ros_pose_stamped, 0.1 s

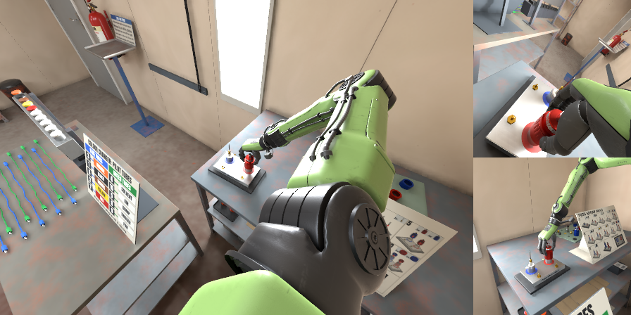R 373 -509 941, 0 1 -100, 99 11 0, 37, tips 15 20 124, 24 72 125, 6 72 125, -10 40 62. Base. Head -52 50. Camera 97 -61 1585, 39 -51 -77, -79 -61 0
pose: {position: {x: 0.3727, y: -0.5086, z: 0.9408}, orientation: {x: -0.667, y: -0.745, z: -0.002, w: 0.003}}
gripper: {position: 0.0368}
thumb: {thumb_x: 0.0149, thumb_y: 0.0202, thumb_z: 0.1241}
index: {index_x: 0.0239, index_y: 0.0720, index_z: 0.1253}
middle: {middle_x: 0.0063, middle_y: 0.0720, middle_z: 0.1249}
ring: {ring_x: -0.0100, ring_y: 0.0405, ring_z: 0.0622}
base: {forward: 0.0000, left: 0.0000, turn_left: 0.000}
head: {pan: -0.909, tilt: 0.873}

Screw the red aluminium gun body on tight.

pose: {position: {x: 0.3727, y: -0.5089, z: 0.9386}, orientation: {x: -0.696, y: -0.718, z: -0.002, w: 0.003}}
gripper: {position: 0.0216}
thumb: {thumb_x: 0.0160, thumb_y: 0.0387, thumb_z: 0.1202}
index: {index_x: 0.0229, index_y: 0.0611, index_z: 0.1234}
middle: {middle_x: 0.0062, middle_y: 0.0621, middle_z: 0.1229}
ring: {ring_x: -0.0100, ring_y: 0.0403, ring_z: 0.0601}
base: {forward: -0.0001, left: 0.0000, turn_left: 0.000}
